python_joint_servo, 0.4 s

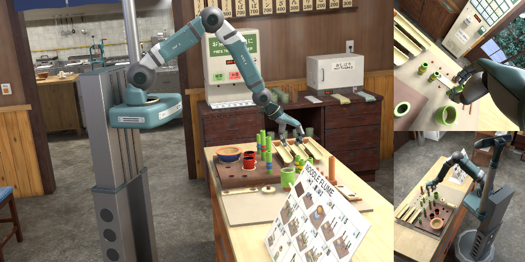R joints -24 51 106 -14 0, 579 250 193, 0 0 -100, 91 41 0, 31, tips 15 24 124, 24 70 125, 7 71 125. Torso joints 861. Base. Camera 880 -1406 736, -38 88 -27, 92 37 -8
arm.servo_j([-0.422, 0.883, 1.848, -0.239, 0.001])
arm.gripper.move(0.031)
arm.move_thumb(0.015, 0.024, 0.124)
arm.move_index(0.024, 0.070, 0.125)
arm.move_middle(0.007, 0.071, 0.125)
torso.move(0.861)
base.move(0.000, 0.000, 0.000)

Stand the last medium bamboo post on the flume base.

arm.servo_j([-0.347, 1.033, 1.580, -0.113, 0.002])
arm.move_thumb(0.015, 0.023, 0.124)
arm.move_index(0.024, 0.070, 0.126)
arm.move_middle(0.007, 0.070, 0.125)
